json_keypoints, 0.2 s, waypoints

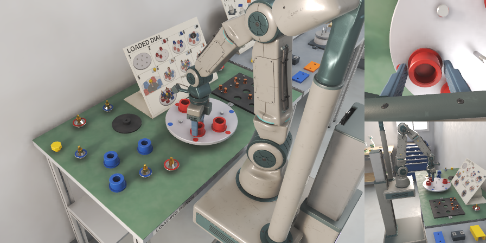R 352 -31 75, -1 0 -100, 34 -94 0, 57. Base. Camera -211 710 885, 50 -58 -64, -76 -65 0
{"arm": {"points": [353.2, -30.5, 194.9, 338.9, 5.6, 74.9, 365.3, -66.9, 74.8]}, "base": [0.0, 0.0, 0.000]}

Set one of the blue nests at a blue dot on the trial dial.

{"arm": {"points": [353.7, -29.6, 211.8, 339.4, 6.5, 91.9, 365.8, -65.9, 91.7]}}
